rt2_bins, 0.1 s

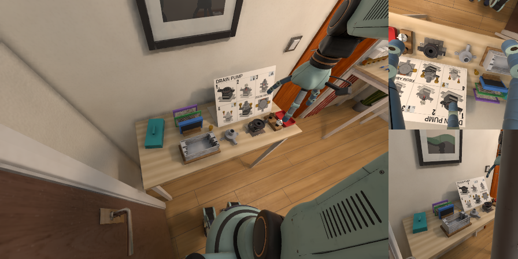R 381 -159 1179, 0 0 -100, 0 100 0, 142, tips 0 -82 147, 71 41 147, -71 41 147. Base. Camera 48 207 1523, 56 -3 -83, -5 -100 0

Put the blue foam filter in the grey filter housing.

0 128 128 128 128 128 128 0 128 128 128 128 128 128 128 128 128 134 130 128
